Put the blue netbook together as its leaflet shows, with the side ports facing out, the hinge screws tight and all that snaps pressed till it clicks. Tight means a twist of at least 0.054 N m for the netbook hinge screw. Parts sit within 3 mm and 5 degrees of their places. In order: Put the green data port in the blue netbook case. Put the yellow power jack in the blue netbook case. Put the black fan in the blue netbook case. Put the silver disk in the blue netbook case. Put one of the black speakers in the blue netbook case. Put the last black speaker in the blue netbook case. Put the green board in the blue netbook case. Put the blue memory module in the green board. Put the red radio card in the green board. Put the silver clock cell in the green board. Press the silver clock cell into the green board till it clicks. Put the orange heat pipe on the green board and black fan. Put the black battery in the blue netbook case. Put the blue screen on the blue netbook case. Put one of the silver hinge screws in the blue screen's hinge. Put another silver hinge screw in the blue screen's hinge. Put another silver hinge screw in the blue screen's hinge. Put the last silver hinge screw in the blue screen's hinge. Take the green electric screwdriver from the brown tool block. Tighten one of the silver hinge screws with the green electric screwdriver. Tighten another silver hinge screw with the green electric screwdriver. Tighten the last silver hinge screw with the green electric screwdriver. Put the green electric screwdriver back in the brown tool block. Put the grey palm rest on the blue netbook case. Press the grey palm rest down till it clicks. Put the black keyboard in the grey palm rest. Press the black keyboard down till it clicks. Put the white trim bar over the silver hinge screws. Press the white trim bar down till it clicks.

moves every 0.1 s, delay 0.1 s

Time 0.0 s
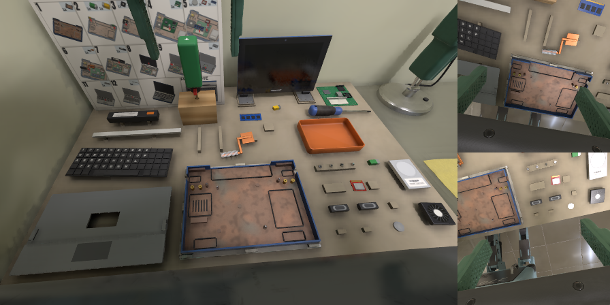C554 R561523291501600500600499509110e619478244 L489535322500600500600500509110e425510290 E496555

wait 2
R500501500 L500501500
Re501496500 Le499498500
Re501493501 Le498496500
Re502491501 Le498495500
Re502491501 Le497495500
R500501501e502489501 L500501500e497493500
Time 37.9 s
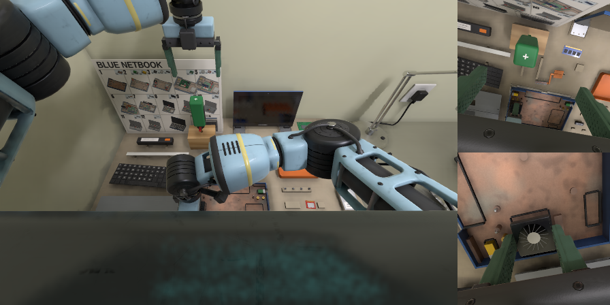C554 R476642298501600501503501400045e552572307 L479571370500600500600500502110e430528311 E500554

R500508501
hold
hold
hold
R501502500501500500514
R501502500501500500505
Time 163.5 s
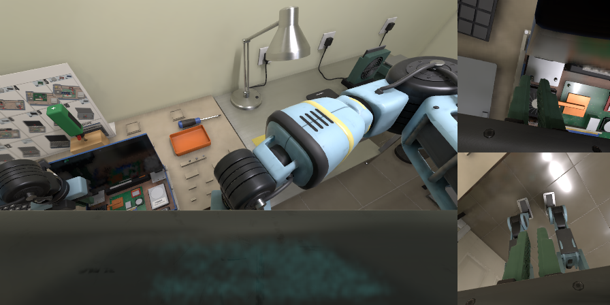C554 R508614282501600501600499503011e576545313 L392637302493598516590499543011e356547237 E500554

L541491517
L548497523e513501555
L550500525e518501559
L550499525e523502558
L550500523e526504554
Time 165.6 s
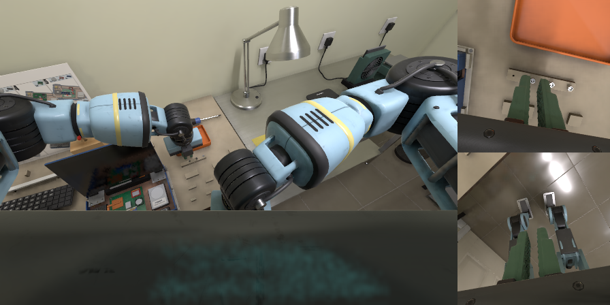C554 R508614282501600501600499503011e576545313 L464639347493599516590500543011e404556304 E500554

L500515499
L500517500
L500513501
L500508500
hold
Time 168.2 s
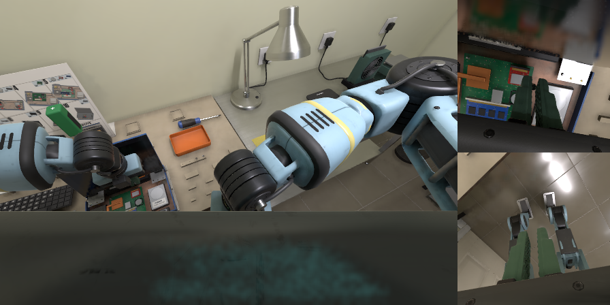C554 R508614281501600501600499503011e576545313 L424632315494599516591498542007e366548269 E500554

L449501476
L453506477
L459512482
L471516491
L484516502
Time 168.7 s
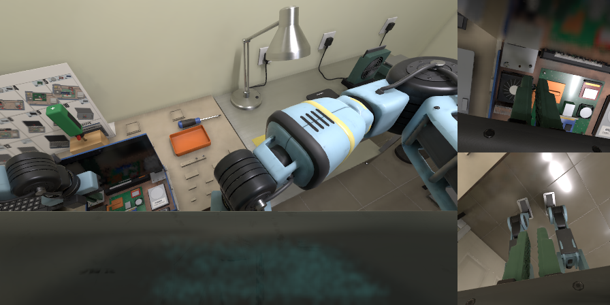C554 R508614281501600501600499503011e576545313 L398635303494598516590499543007e356547241 E500554

L493511507
L498505505
L500501501
hold
hold
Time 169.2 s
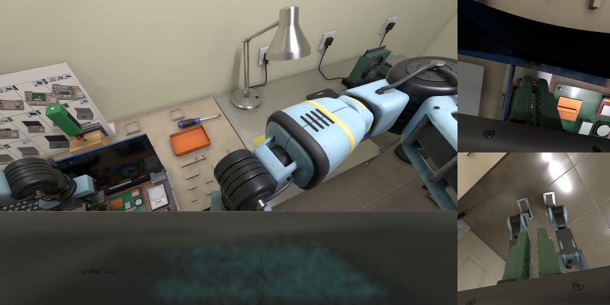C554 R508614281501600501600499503011e576545313 L394640304493598516590499543007e356548241 E500554

L500502501
L500504501
L500504500
L501503500
L501502500
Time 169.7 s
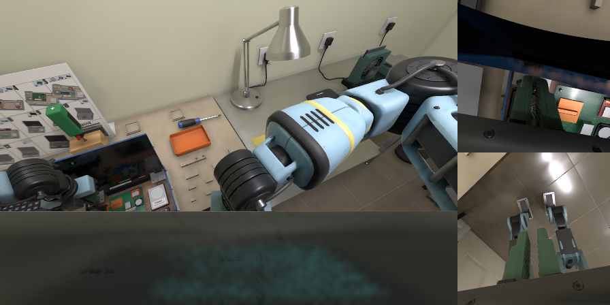C554 R508614281501600501600499503011e576545313 L394641304493598516590499543007e357548242 E500554

hold
hold
hold
L500500500500500500514
L500500500500500500504
hold
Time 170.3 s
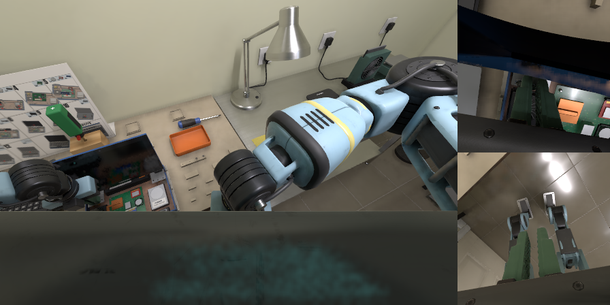C554 R508614281501600501600499503011e576545313 L394641304493598516590499543007e357548242 E500554

hold
L500497498
L501491496
L508485497
L518482500
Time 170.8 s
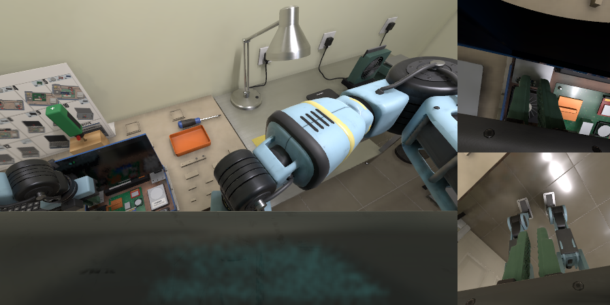C554 R508614281501600501600499503011e576545313 L394640303493598516590499543011e356548241 E500554

L531485506e504497522
L542492514e510498543
L550497520
L553501521
L552500522
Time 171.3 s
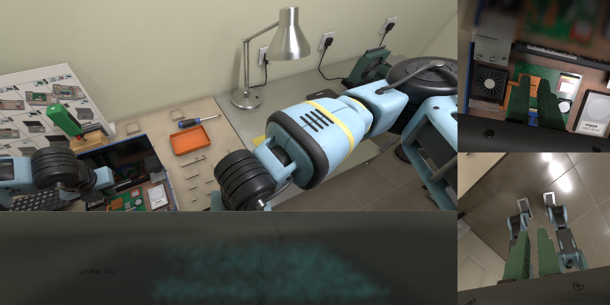C554 R508614281501600501600499503011e576546313 L412634308493598516590499543011e360547256 E500554

L550500523
L549500526
L549500529e538503547
L547499532e540501543
L544499535
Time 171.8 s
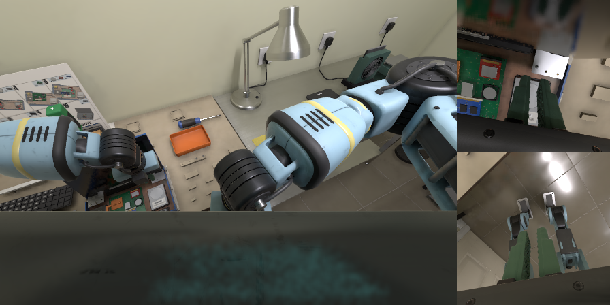C554 R508614281501600501600499503011e576545313 L439634321493599515590500543011e377550285 E500554

L542500537
L540501538
L539502537
L537505534
L528509527
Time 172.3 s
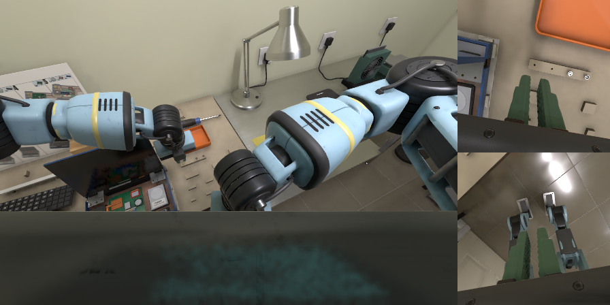C554 R508614281501600501600499503011e576545313 L461634341493599515590500543011e400552302 E500554

L517512517
L507510507
L502505502
hold
hold
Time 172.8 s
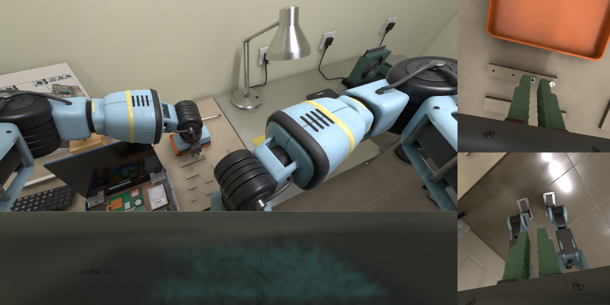C554 R508614281501600501600499503011e576545313 L470639349493599516590499543011e410556306 E500554

hold
L500508500500500500505
L500515500
L500517499
L500513500
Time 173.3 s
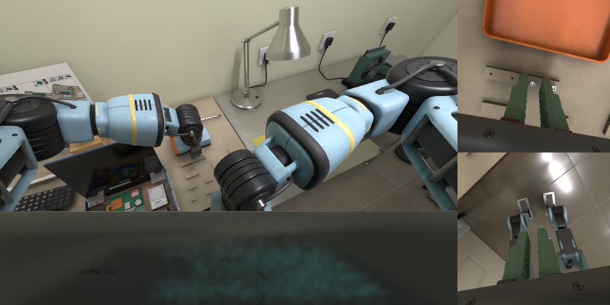C554 R508614281501600501600499503011e576545313 L470643349493599516590499543016e411558306 E500554

L500508501
L500503500
hold
hold
L500500500499500500484
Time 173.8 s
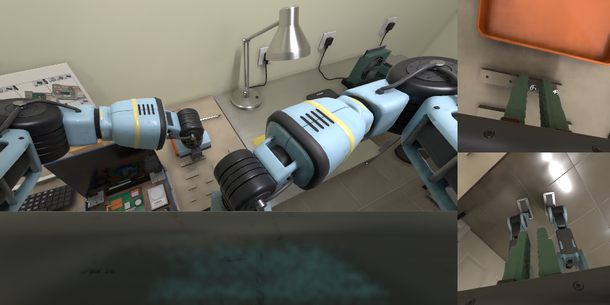C554 R508614281501600501600499503011e576545313 L470645349493599516590499543016e412560306 E500554

hold
hold
hold
L500499500
L500492500
L499484499
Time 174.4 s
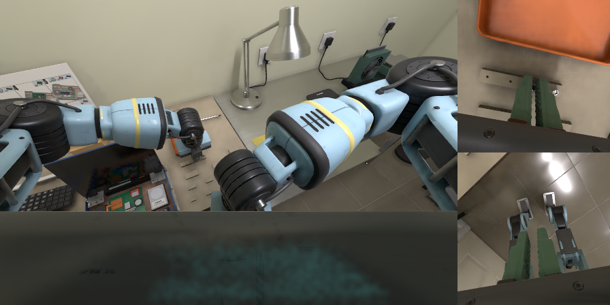C554 R508614281501600501600499503011e576545313 L470645349493599515590500543007e412560306 E500554

L494474495
L488471489
L476479477
L465491466500500500500e460487481
L459498462
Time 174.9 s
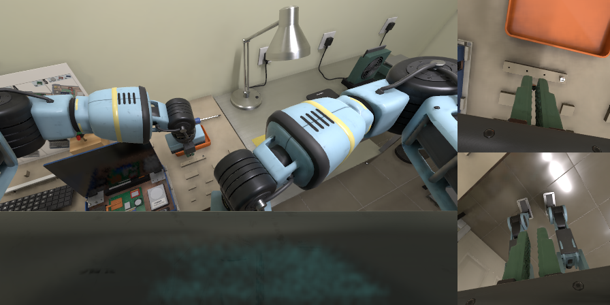C554 R508614281501600501600499503011e576545313 L464634344493599515590499543007e403553303 E500554

L460501462
L465508466
L471512475
L481514490
L490514502
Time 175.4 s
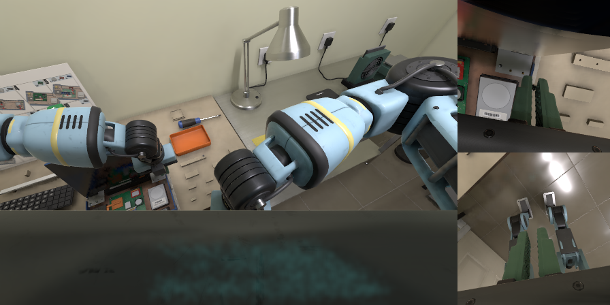C554 R508614282501600501600499503011e576546313 L445636326494599515590499543007e383552291 E500554

L497508506
hold
hold
L500500500
hold
L500502500
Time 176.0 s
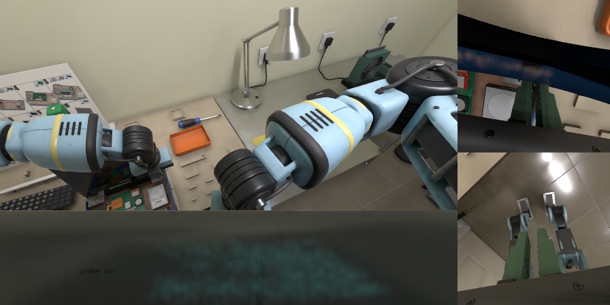C554 R508614282501600501600499503011e576545313 L443640327493599515590499543007e382553290 E500554

L500504500
L500505500
L500504500
hold
hold
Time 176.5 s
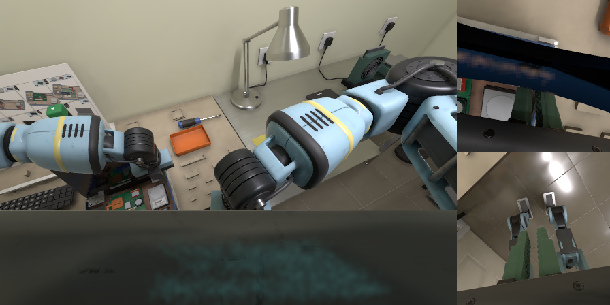C554 R508614282501600501600499503011e576545313 L443642327493599515590500543007e383554290 E500554

L500500500500500500515
L500500500500500500504
hold
hold
L500499500
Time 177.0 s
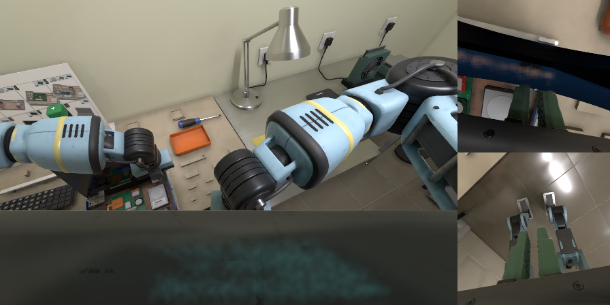C554 R508614282501600501600499503011e576545313 L443642327493599515590500543011e383554290 E500554

L501494498
L503488497
L512485501
L521486509
L532491522
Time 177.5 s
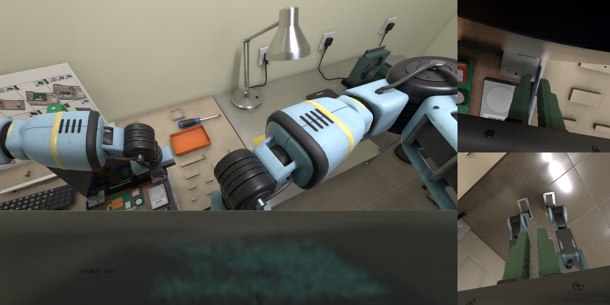C554 R508614282501600501600499503011e577545313 L446637327493599515590499543011e383553291 E500554

L539496533e539499529
L543499536
L543500536
L540503533
L535505530
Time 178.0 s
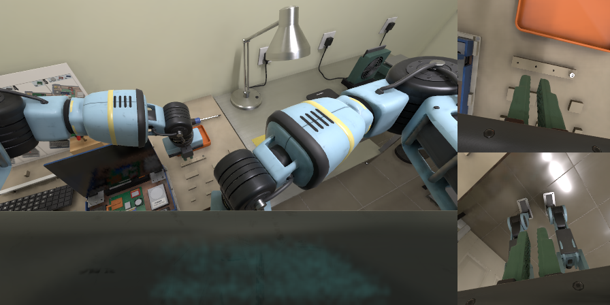C554 R508614281501600501600499503011e576545313 L467635344493599515590500543011e403553304 E500554

L525508522
L514510513
L505508505
L501503501501500500500
hold
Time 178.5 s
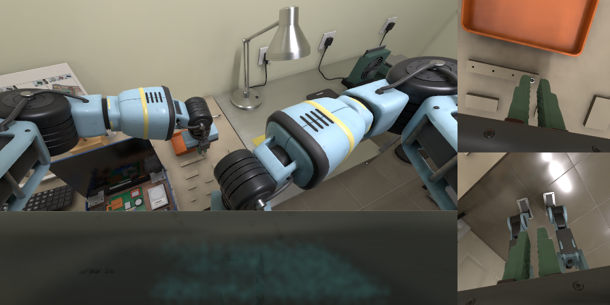C554 R508614281501600501600499503011e576545313 L476639352493599515590500543011e417557308 E500554

hold
L499508500500500500505
L499515499
L500517499
L500513501
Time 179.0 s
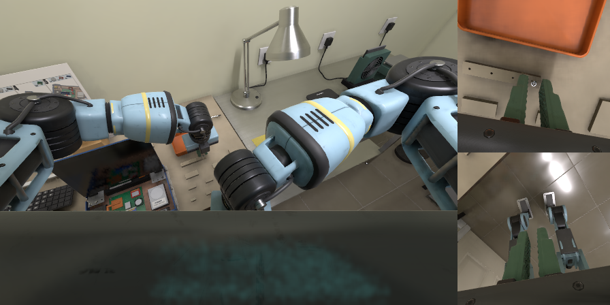C554 R508614281501600501600499503011e576545313 L476643352493599515590500543016e418559308 E500554

L500508500
hold
hold
hold
L500500501500500499484
hold
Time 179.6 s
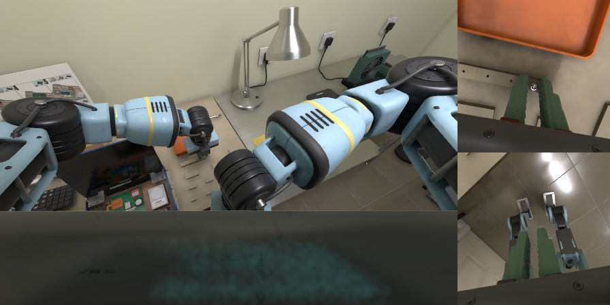C554 R508614281501600501600499503011e576545313 L476646352493599516590500543016e419561308 E500554

L499500500500500500500
hold
L500496500
L500488500
L497478498
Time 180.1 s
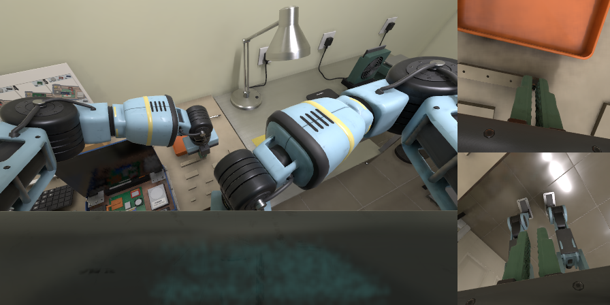C554 R508614281501600501600499503011e576545313 L476645352493599516590499543007e418561308 E500554

L492470493
L482473485
L468485474
L459496466
L457499465
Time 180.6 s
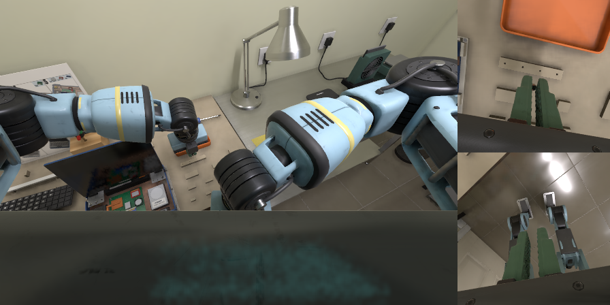C554 R508614281501600501600499503011e576545313 L466633344494599516590499543007e406553305 E500554

L458500465
L457501464e458493472
L460504467
L465511473
L475515485
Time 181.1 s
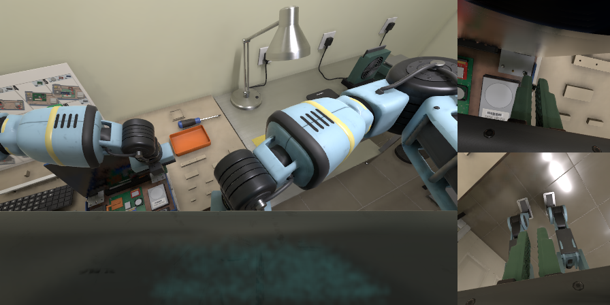C554 R508614281501600501600499503011e576545313 L444634325494599516590499543007e383550291 E500554

L486515499
L494511506500500501500
L499505504
L500501501
hold
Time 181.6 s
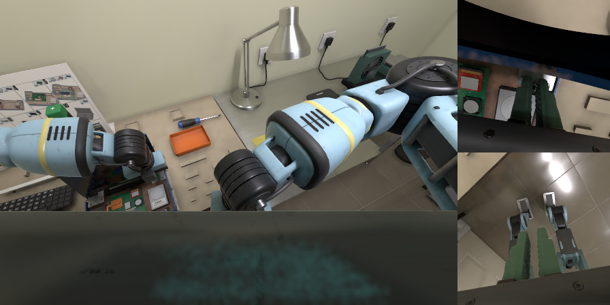C554 R508614281501600501600499503011e576545313 L439640324493599516590500543007e379553286 E500554

hold
L500502501
L500504501
L500504500
L500503500
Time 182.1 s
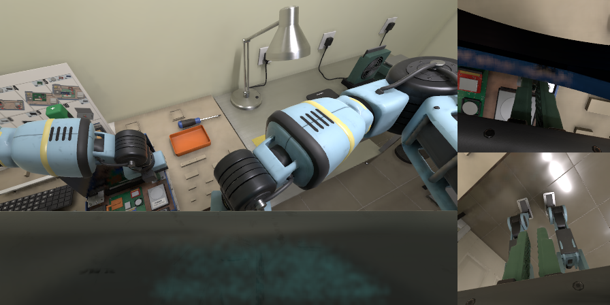C554 R508614281501600501600499503011e576545313 L439641325493599515590500543007e379553286 E500554

hold
hold
hold
L500497500
L500495500
L500496500
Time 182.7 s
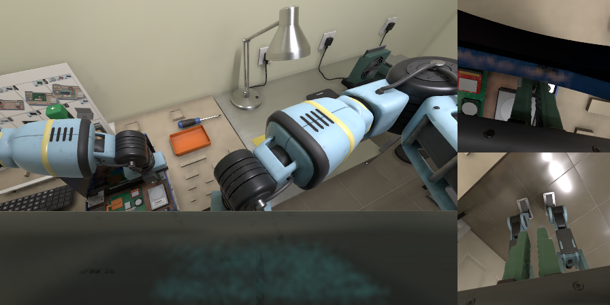C554 R508614281501600501600499503011e576545313 L439641325493599516590500543007e379553286 E500554

hold
hold
L501501500
L501503499
L501504499
L500503500
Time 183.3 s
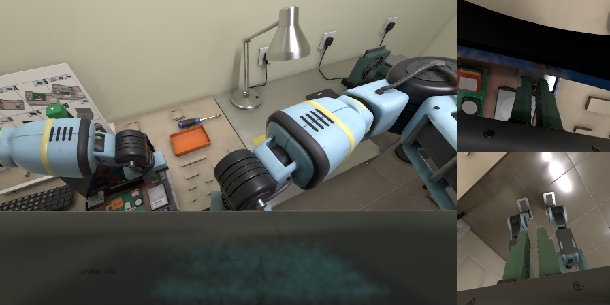C554 R508614281501600501600499503011e576545313 L439641324493599516590500543007e379553286 E500554

hold
hold
hold
L500500500500500500514
L500500500500500500504
hold
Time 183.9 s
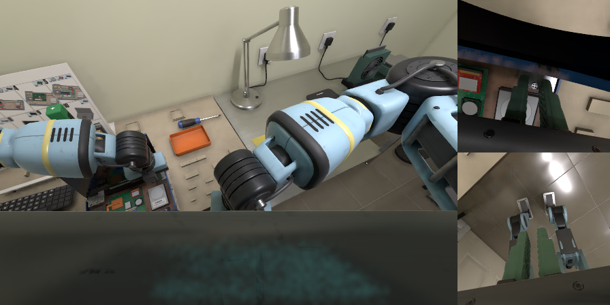C554 R508614281501600501600499503011e576545313 L439641324493599515590500543020e379553287 E500554

hold
L501497499
L501492497
L502482495500498500500
L503472493500493499500
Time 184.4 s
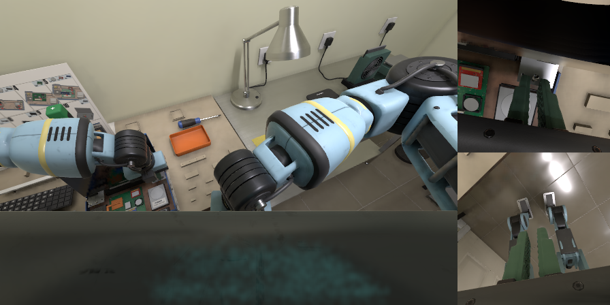C554 R508614281501600501600499503011e576545313 L439639324493599516590500543011e379553286 E500554

L503462494500489498500e494481496
L501455497499485498500
L499451499499482498500
L497452498499482498500
L491456497499482498500
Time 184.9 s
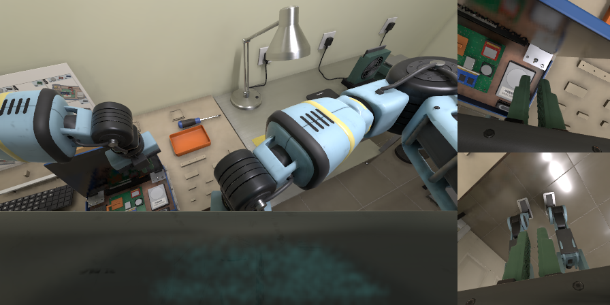C554 R508614281501600501600499503011e576545313 L440616322493599513577497564011e376544284 E500554

L485462495499482498500
L477470493499481498500
L468479490499482498500
L460486492499482498500e479496465
L456490498499482498500
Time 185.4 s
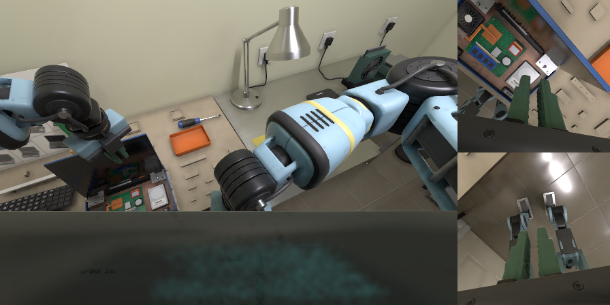C554 R508614281501600501600499503011e576545313 L428600318493599509551496586011e368538273 E500554

L457493507499482498500
L459494515499482498500
L461493523499482499500
L461492529499482499500
L462493532500482498500
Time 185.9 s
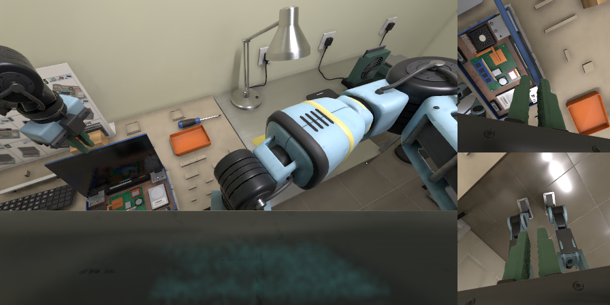C554 R508614282501600501600499503011e576545313 L405596325494600505519496598011e362538261 E500554

L463492533500482498500
L464492533500482498500e506493512
L463492533500482499500e508493516
L463492534500482499500
L464493533499482498500
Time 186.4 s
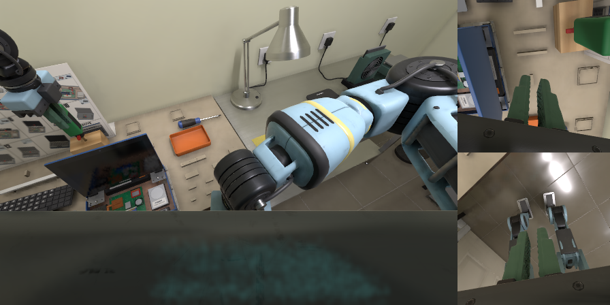C554 R508614281501600501600499503011e576545313 L385591343497600503485497599011e364536266 E500554

L464493532500483498500
L467494530500484499500
L473495525500487499500
L481496518500491500500
L489498510500494500500
